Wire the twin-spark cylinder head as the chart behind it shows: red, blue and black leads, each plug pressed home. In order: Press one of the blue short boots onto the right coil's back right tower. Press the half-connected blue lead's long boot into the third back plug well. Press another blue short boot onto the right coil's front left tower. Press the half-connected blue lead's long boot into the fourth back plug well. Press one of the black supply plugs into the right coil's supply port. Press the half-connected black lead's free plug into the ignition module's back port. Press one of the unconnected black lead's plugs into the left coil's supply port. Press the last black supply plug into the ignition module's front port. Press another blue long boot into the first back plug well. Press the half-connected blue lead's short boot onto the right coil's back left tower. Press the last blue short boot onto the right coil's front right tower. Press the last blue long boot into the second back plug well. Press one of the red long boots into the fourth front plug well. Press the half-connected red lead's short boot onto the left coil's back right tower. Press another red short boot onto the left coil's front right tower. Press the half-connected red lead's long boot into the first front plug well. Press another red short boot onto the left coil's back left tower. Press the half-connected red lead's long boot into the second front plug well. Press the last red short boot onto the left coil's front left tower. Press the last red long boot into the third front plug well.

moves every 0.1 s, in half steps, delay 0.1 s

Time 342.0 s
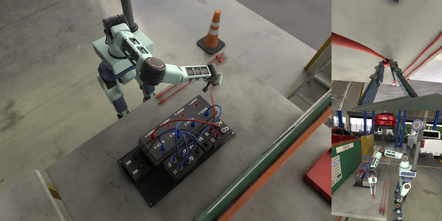C560 R575777461525588542406511533020e486676394

R488450500489494502500
R483440499487494501500
R480438498484494501500
R476438496482492502500
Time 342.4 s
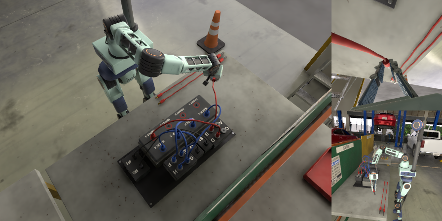C560 R572765461523591535405513529020e486664396

R471440495483490503500
R467444492483490503500
R466446491480488503500
R465450489479488504500
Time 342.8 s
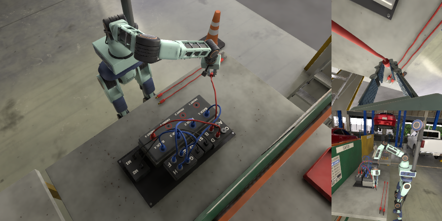C560 R566754460520595525403515521020e483649399

R465452486477488505500
R464454484476486503500
R460456485476486503500
R457458480476486503500
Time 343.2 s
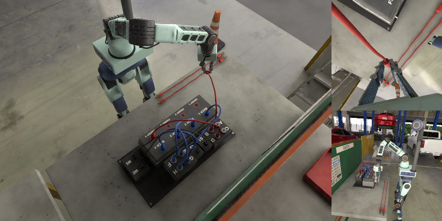C560 R557743457516598508401516507020e479635405

R456460475476484503500
R456464471476484503500
R458468467474484504500
R459472464474484504500
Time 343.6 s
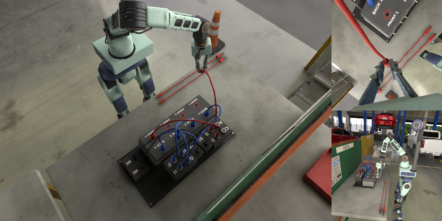C560 R547735451515599492401514493020e472623411

R461478463474484504500
R463482459473484503500
R470486455475484501500
R474492450474484500500
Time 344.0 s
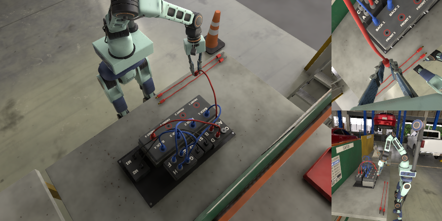C560 R539731444514596476402510480020e466615418

R481498446471486499500
R487502445472488496500
R497508443472488496500
R502512440472490494500
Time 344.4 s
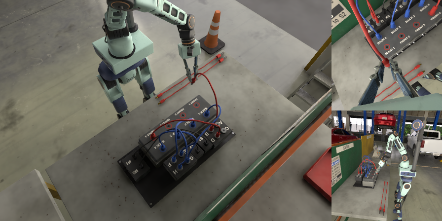C560 R534731430520588457406505467020e462610423

R510518440474490493500e525514491
R516520443477492493500e531524481
R519522448480494494500e534530479
R518522458482494494500
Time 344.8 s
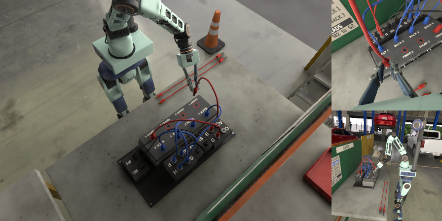C560 R536735417526578443408502460020e467612422

R516522469488494496500
R512522478493496497500
R507520489
R504516495497500499500
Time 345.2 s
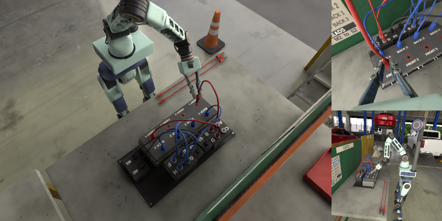C560 R540740410530573438410501457020e473618418

R501508497
hold
hold
hold
hold
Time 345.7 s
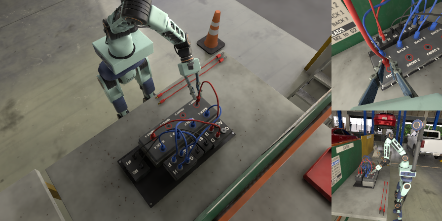C560 R540742409531572437410501457020e475620417

R500502500
R498506501
R498508501
R500508500
R500508500
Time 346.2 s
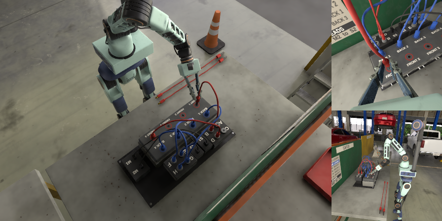C560 R540743410531572438410501457020e476621417

R500508500
R500508500
R500508500
R500508500
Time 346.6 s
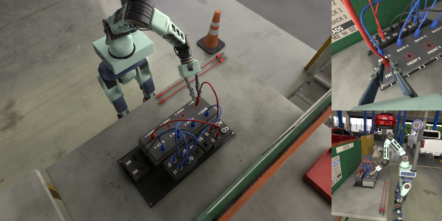C560 R540745410530572437410501457020e477622416

R500510500
R500510500
R500510500
R502510499
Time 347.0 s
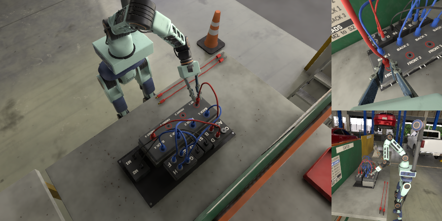C560 R540747410531572438410501457020e478624415

R502510499
R502510499
R500512500e503514489
R502512499e504514488
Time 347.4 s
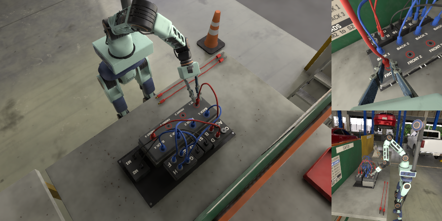C560 R540749410530572437410500457020e480626414

R501514497
R499514498
R499514498
R499518498
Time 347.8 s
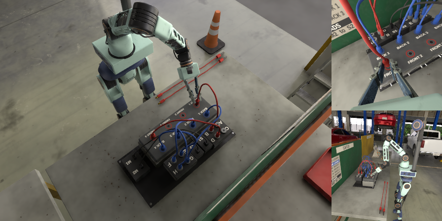C560 R539750410531571437410501457020e481628413

R499520498
R499522498
R500520500
R500520500
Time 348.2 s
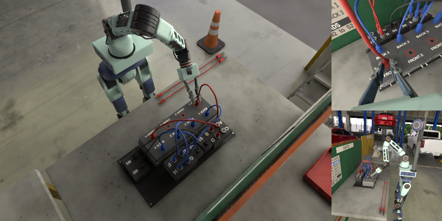C560 R539752410531571437410501457020e482629412

R502522499
R502522499
R500520500
R499522498
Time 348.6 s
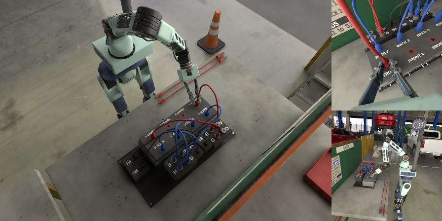C560 R539754410531571437410500457020e484631412

R499522498
R499526498
R503502498500500500500
R502502499504500502500
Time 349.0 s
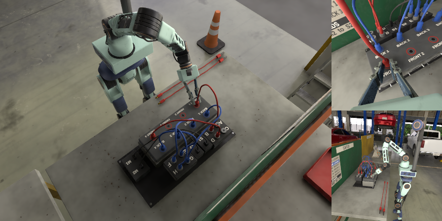C560 R539754410531570436410501457020e485632412

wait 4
R500502500
R500500500
R500498500
R500496500
